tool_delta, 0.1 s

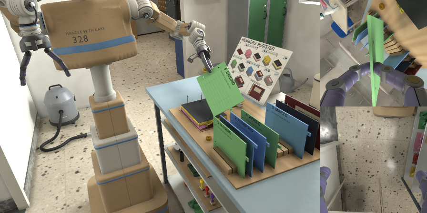R -426 285 852, 0 100 0, 94 0 34, 126, tips 0 -74 146, 0 74 147. L 189 433 1154, 14 49 -86, 50 71 49, 0, tips 0 6 145, 0 -8 146. Base. Camera 679, -5 46 89, 99 10 0

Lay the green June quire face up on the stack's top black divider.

R500500500 L528503501510493485500t500474483i500541469 B500500500
